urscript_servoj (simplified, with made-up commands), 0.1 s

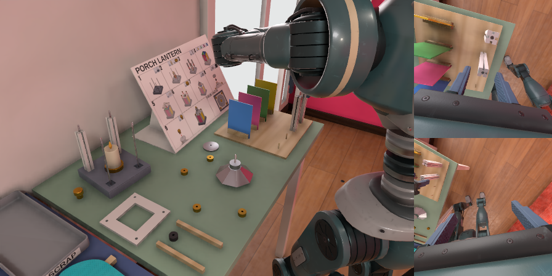R joints 92 53 -62 120 -73 115 -109, 357 -215 383, 0 0 -100, 0 -100 0, 110. L joints 71 20 -81 91 -107 93 28, 459 43 152, 0 0 -100, -66 -75 0, 50. Torso joints 457. Base. Camera -458 493 614, 82 -12 -55, -15 -99 0
right: servoj([1.6064, 0.9173, -1.0836, 2.0906, -1.2765, 2.0009, -1.8981])
right: rq_move(0)
left: servoj([1.2463, 0.3497, -1.4130, 1.5861, -1.8749, 1.6168, 0.4835])
left: rq_move(140)
set_torso([0.457])
set_base([0.000, 0.000, 0.0000])

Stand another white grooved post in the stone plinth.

left: servoj([1.2314, 0.3488, -1.4242, 1.5769, -1.8891, 1.5977, 0.4777])
set_base([0.000, 0.000, -0.0002])
